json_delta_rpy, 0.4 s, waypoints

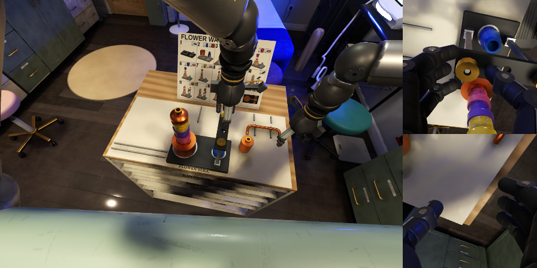R 444 -302 992, 0 0 -100, 42 -91 -1, 64, tips 0 -41 145, 23 40 146, 0 40 147, -23 40 147. L 474 -61 1083, 0 0 -100, -100 3 0, 38, tips 0 27 145, 23 -21 146, 0 -29 147, -23 -21 146. Base. Head 3 58. Camera 124 1 1515, 53 3 -85, 5 -100 0

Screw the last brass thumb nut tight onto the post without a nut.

{"right": {"position": {"x": 0.0, "y": 0.1, "z": 0.0}, "thumb": {"thumb_x": 0.0, "thumb_y": -0.4, "thumb_z": 0.0}, "index": {"index_x": 0.0, "index_y": 0.3, "index_z": 0.0}, "middle": {"middle_x": 0.0, "middle_y": -0.4, "middle_z": 0.0}, "ring": {"ring_x": 0.0, "ring_y": 0.3, "ring_z": 0.0}}, "left": {"position": {"x": 0.1, "y": 0.0, "z": 0.0}, "rotation": {"roll": 0.1, "pitch": 0.1, "yaw": -0.5}, "thumb": {"thumb_x": 0.0, "thumb_y": 2.8, "thumb_z": -0.5}, "index": {"index_x": 0.0, "index_y": -6.0, "index_z": 1.2}, "middle": {"middle_x": 0.0, "middle_y": 2.5, "middle_z": -0.3}, "ring": {"ring_x": 0.0, "ring_y": -4.6, "ring_z": 0.2}}}
